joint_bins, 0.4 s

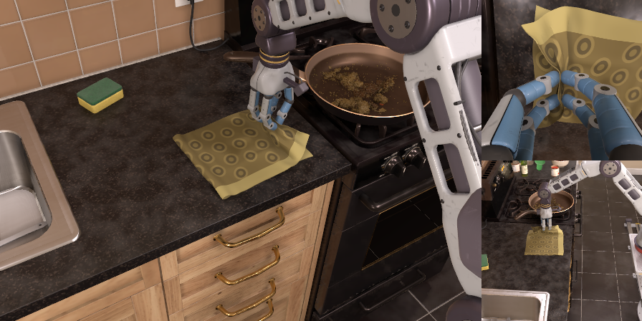R joints 3 37 87 0 56 -106, 905 -28 71, 0 0 -100, -24 97 0, 0, tips 18 -9 147, 18 6 147, -18 6 148, -18 -9 148. Torso joints 403. Base. Camera 196 469 772, 62 -37 -69, -50 -87 2

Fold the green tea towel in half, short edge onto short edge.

107 126 128 128 130 149 0 128 128 128 128 128 128 128 128 128 128 128 128 128 128 128 128
